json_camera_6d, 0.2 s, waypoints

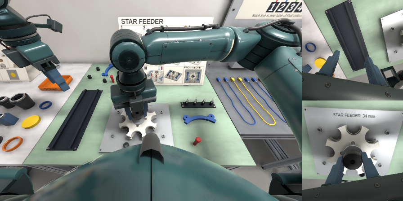R -46 45 357, -1 65 76, 97 -19 18, 39. L -290 -56 335, 0 67 75, 83 42 -37, 57. Base. Head 0 49. Camera 376, 0 -66 -75
{"right": {"position": [-0.046, 0.045, 0.357], "rotation": [-0.261, -0.731, 0.630, 0.965, -0.192, 0.177], "gripper": 0.039}, "left": {"position": [-0.290, -0.056, 0.335], "rotation": [0.564, -0.616, 0.550, 0.826, 0.421, -0.375], "gripper": 0.057}, "base": [0.000, 0.000, 0.000], "head": [0.001, 0.850]}

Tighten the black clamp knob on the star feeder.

{"right": {"position": [-0.046, 0.044, 0.358], "rotation": [0.231, -0.731, 0.642, 0.973, 0.183, -0.142], "gripper": 0.030}, "left": {"position": [-0.290, -0.056, 0.336], "rotation": [0.564, -0.616, 0.551, 0.826, 0.421, -0.375], "gripper": 0.057}, "base": [0.000, 0.000, 0.000], "head": [-0.001, 0.848]}
